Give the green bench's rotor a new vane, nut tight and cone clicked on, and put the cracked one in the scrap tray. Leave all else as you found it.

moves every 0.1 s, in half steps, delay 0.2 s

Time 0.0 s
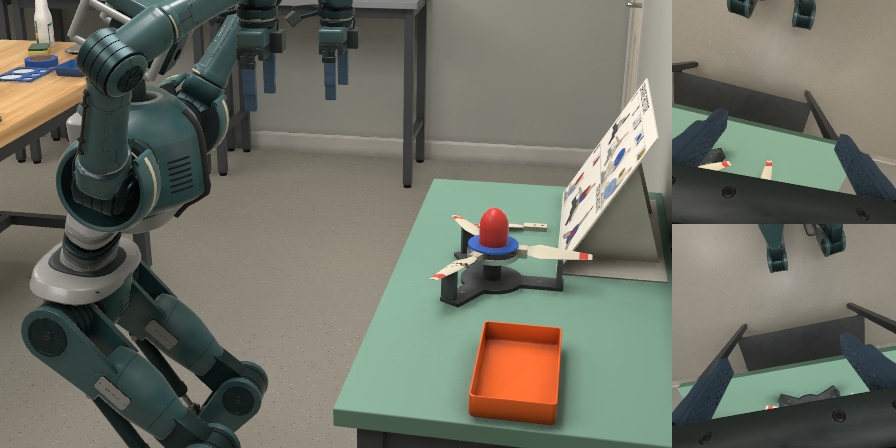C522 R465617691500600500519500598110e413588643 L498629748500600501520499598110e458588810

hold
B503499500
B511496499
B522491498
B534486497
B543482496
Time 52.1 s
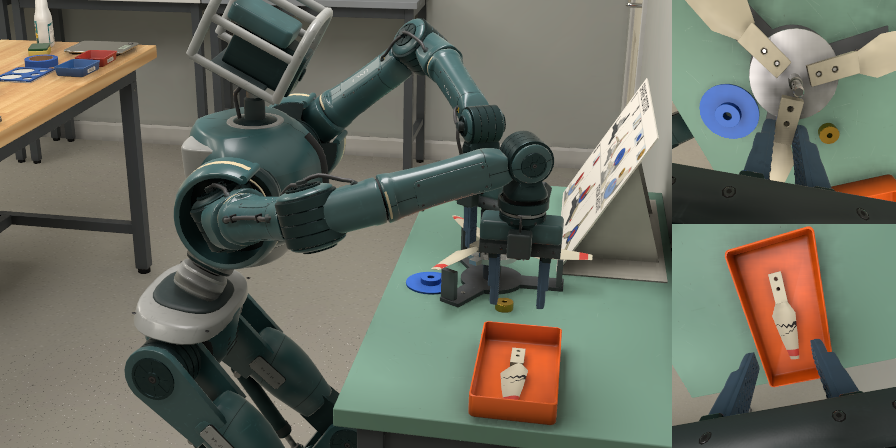C522 R562664585500600501597500477054e490627578 L558676663500600500573500432019e537603733

L499510501
L497518500499502501500
L497522500
L500520500
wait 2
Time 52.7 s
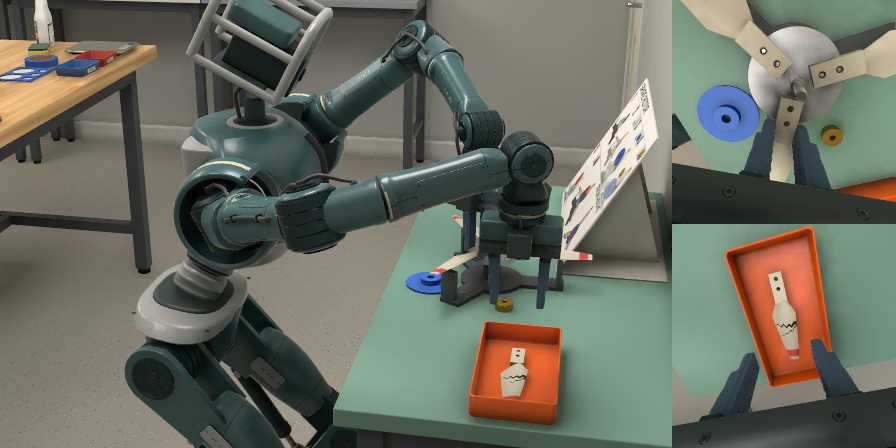C522 R562664585500600501597500477054e490627578 L557679663500600500573500431019e538604733

L500502500
hold
L500502500500500500514
hold
hold
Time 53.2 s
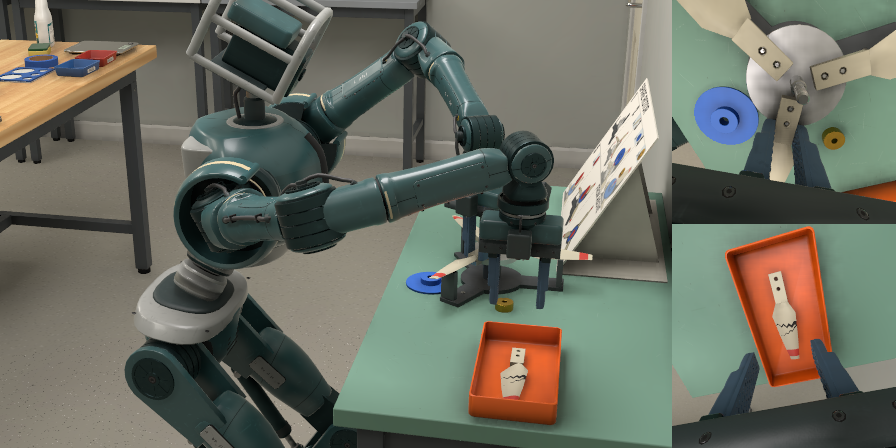C522 R562664585500600501597500477054e490627578 L557680663500600500573500431019e538605733

hold
R500498506 L500494500
R492492529500504500500 L500468506
R484484559500506500500 L501442516500500500540
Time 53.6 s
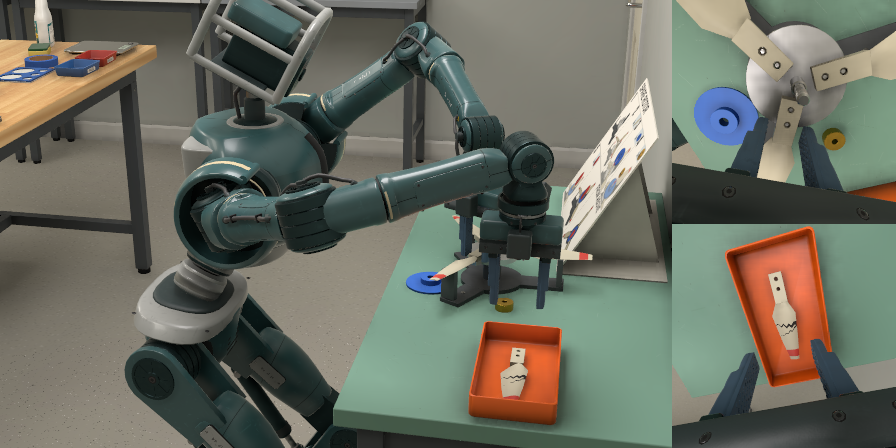C522 R562664585500600501597500477054e490628578 L557681663500600500573500431033e539605733

R476478583500510500500e491482503 L505432544500500500540
R472478597500512500500e493476507 L509436571500500500538
R472480602500514500500 L509452592
R471482604500514500500 L510468602
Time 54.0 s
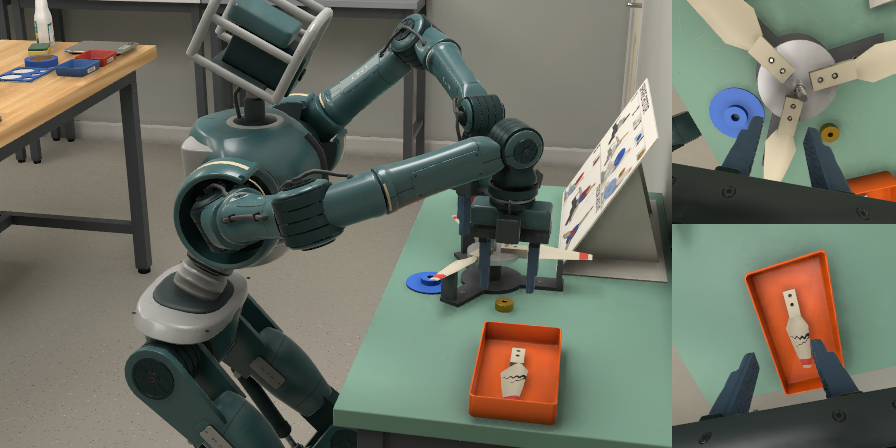C522 R559661596500600501596500473054e489625578 L558671667500600500573500431047e537601738

R469486602500516500500 L513480608
R471492601501518501500 L514488610e482494596
R472496602503518500500 L513494611
R471500604501518499500e519472529 L513498611
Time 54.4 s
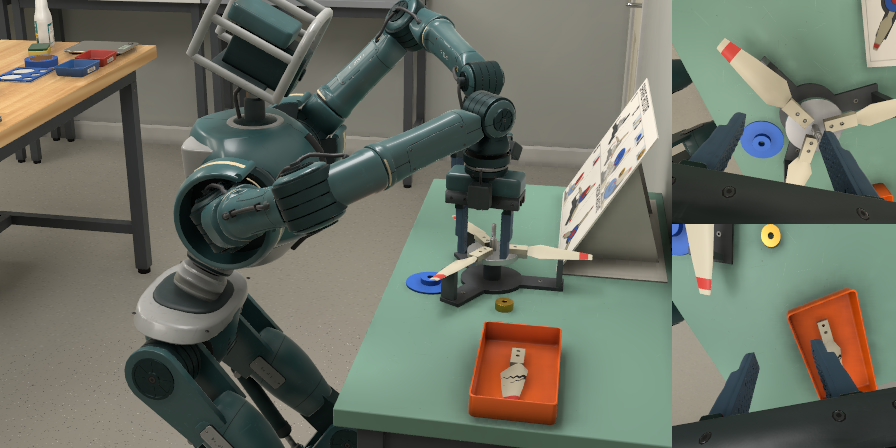C522 R553657618500600500593500463054e490621581 L560663688500600499573499431076e534597759

R469506602500518500500e523470533 L513504611e491534602
R471514601501518501500e527474538 L511508609e489542600
R472526599501518501500 L513510611e486552597
R474536595500516500500 L513510611e481558591
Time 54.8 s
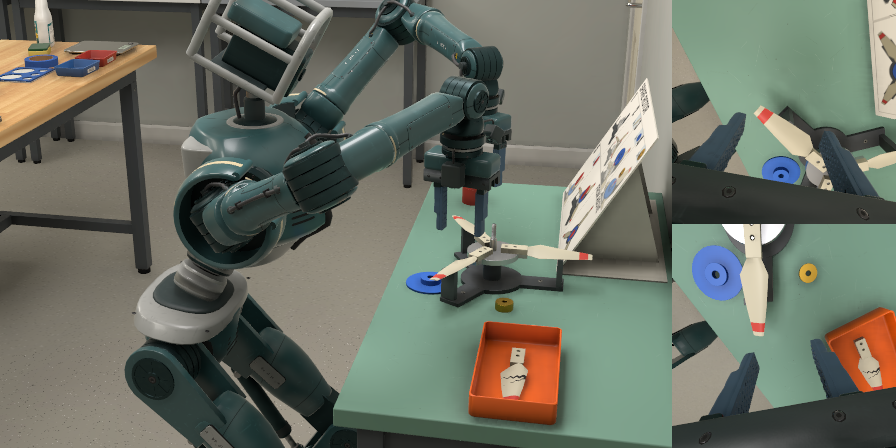C522 R546658640500600500587500451054e494615587 L563662712500600499573499431076e531600780

R477552587501516499500 L513514608e477560584
R479566577503516500500 L513518608e476568580
R481582559501514501500 L513520608
R487590542500512500500 L513524608
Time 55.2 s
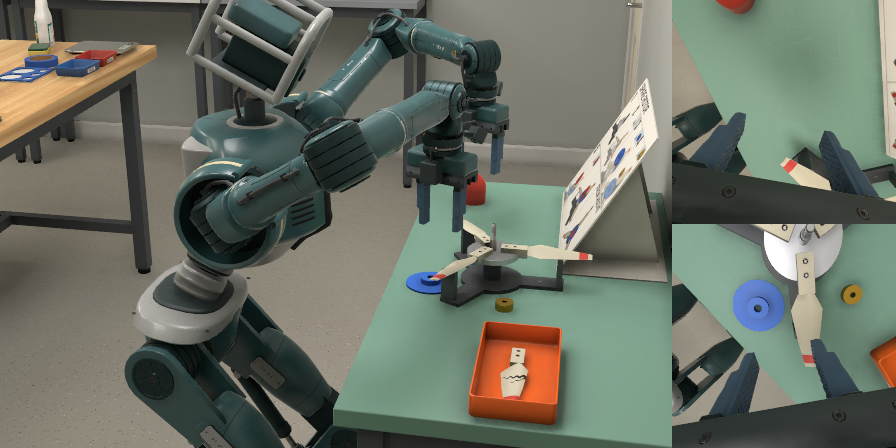C522 R541664658500600500581499441054e501612596 L565664733500600499573499431076e527612800

R494584522501510499500 L513528608
R498566510501506499500 L513534602
R500536503 L511536582
L508536558
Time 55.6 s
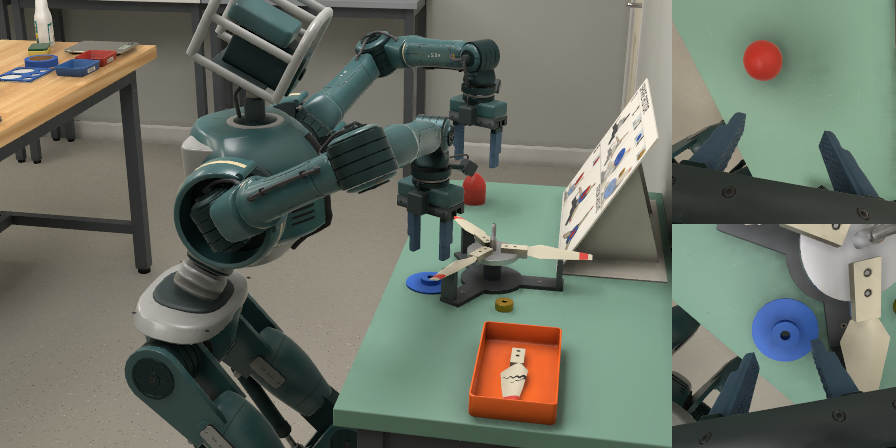C522 R538681670500600500575500433054e508615601 L568669756500600499573499431076e519627815

L503524530
L501508510
hold
hold
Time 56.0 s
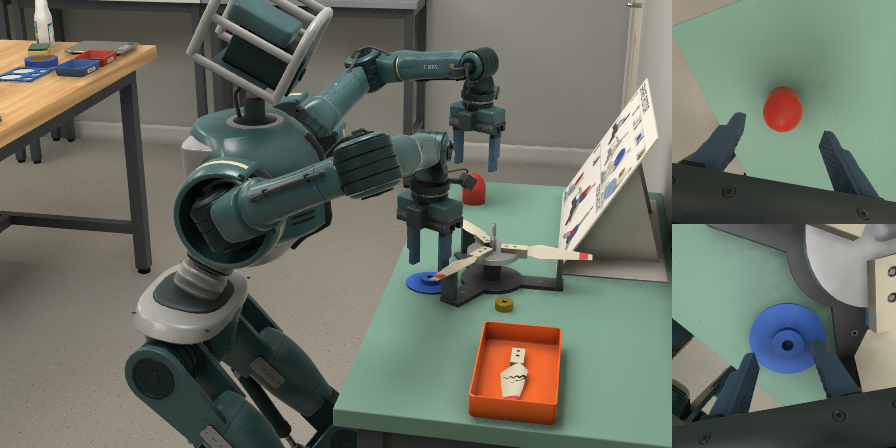C522 R537688670500600500573500432054e509617602 L570676771500600499573500431076e514636821

R503514497499502501500 L499522499501500499500
R504528496 L496548498
R504532496 L497566500
R500526497 L500568500
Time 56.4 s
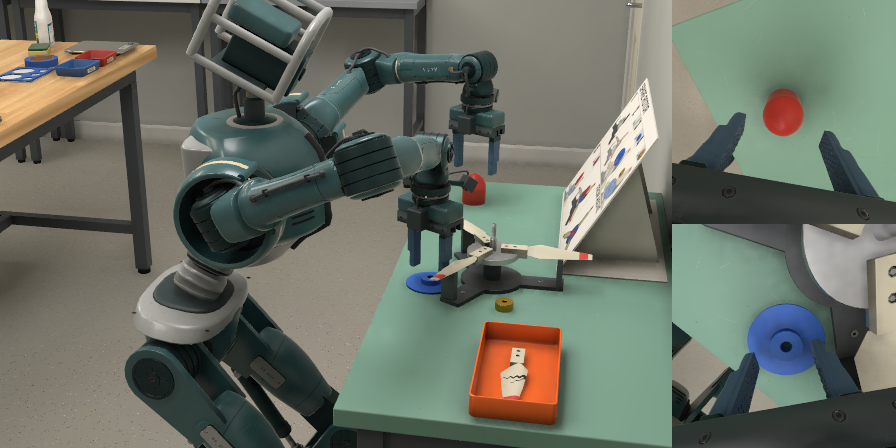C522 R538690670500600500573500431054e510617602 L570679772500600500573500431076e514636821

R500514500 L500556500e503528503
L500540500e500522503
Re499496501 L499520501e499512501
L500504500e500504500
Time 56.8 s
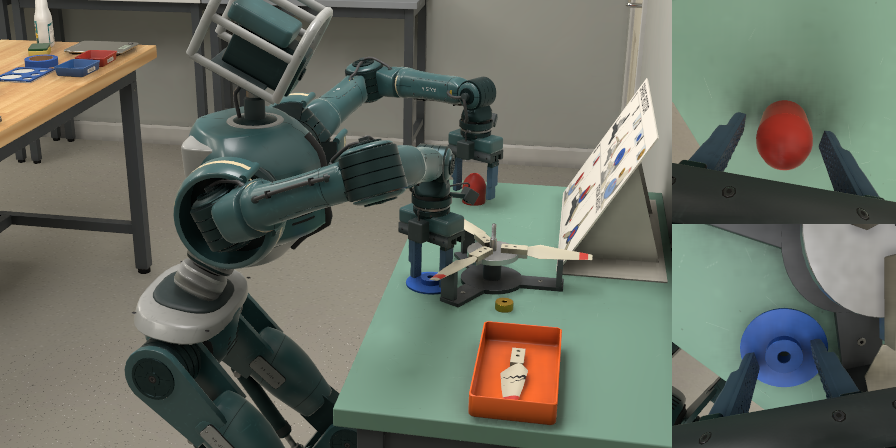C522 R538694670500600500573500431054e511620602 L570691771500600500573500431076e514641822

hold
hold
R500500500500500500460 L500498500501500499460
R500500500500500500460 L500500500501500499460
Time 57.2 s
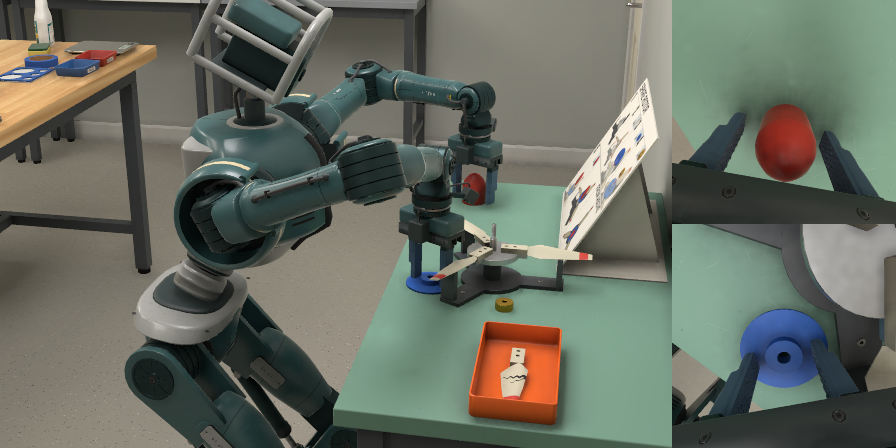C522 R538694670500600500573500431054e511620602 L570694772500600500573500431076e514643822

R500500500500500500460 L500500500500500500460
R500500500500500500460 L500500500499500501460
R500500500500500500464 L500500500500500500460
L500500500500500500460
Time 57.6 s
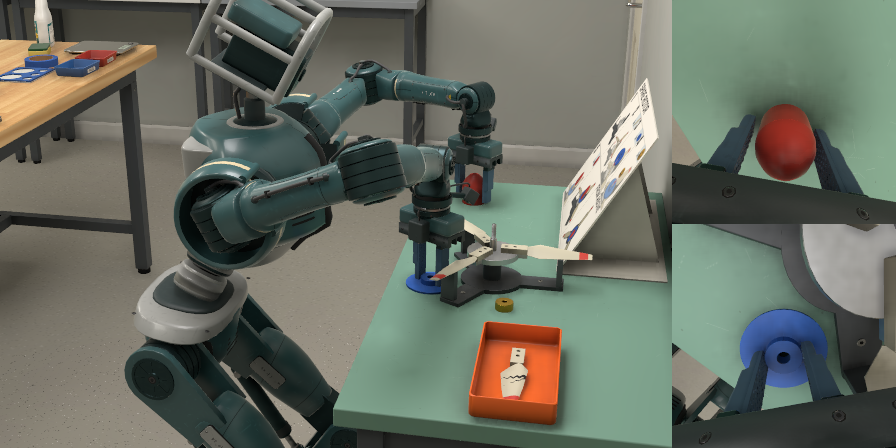C522 R538694670500600500573500431035e511620602 L570694772500600500573500431053e514643822

R500496500 L500500500500500500490
R500474500 L500500500500500500490
R500448500 L500500500500500500490
R500430500
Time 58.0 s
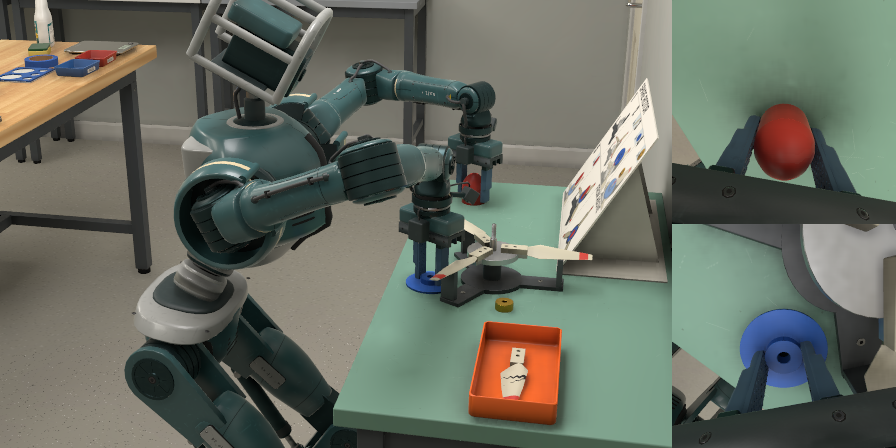C522 R538694670500600500573500431034e511620602 L570694772500600500573500431049e514643822

R501424499
R506412500e480466505
R515404502e483464511
R531406504e492468521
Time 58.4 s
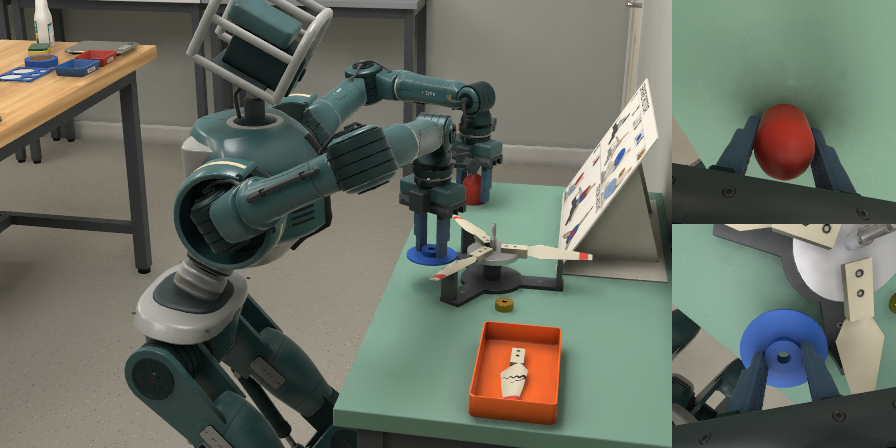C522 R538678670500600500573500431034e508615601 L570694772500600500573500431049e514643822

R547416503e503478530
R568440505e517490539
R583468507
R589508508
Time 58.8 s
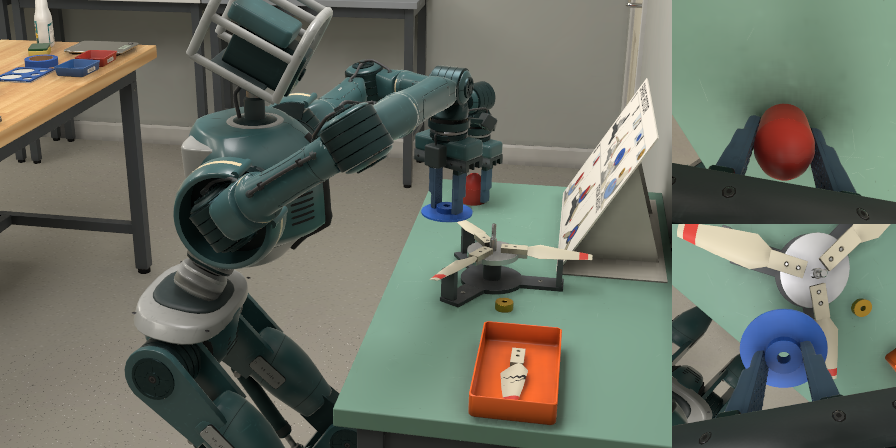C522 R546659670500600500573500431034e506608605 L570694772500600500573500431049e514643822

R580540507500500500500
R554554505
R525552501
R510546499
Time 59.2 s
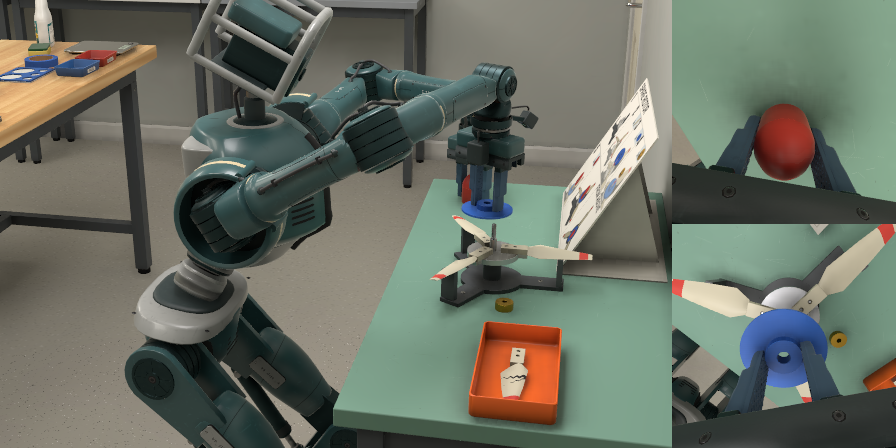C522 R564662672499600500573501432034e513612615 L570694772500600500573500431049e514643822

R503538500
R500522500
hold
hold
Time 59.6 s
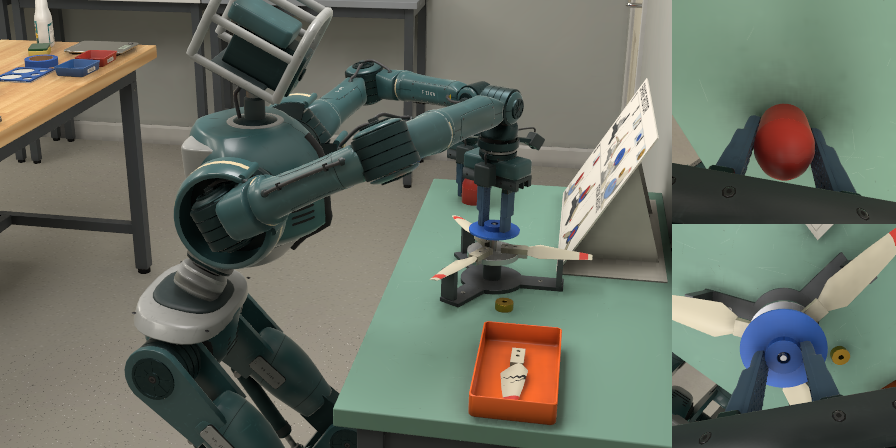C522 R566671672499600500573500432034e516616615 L570694772500600500573500431049e514643822

hold
R500512500
R500524500
R500530500
R500526500
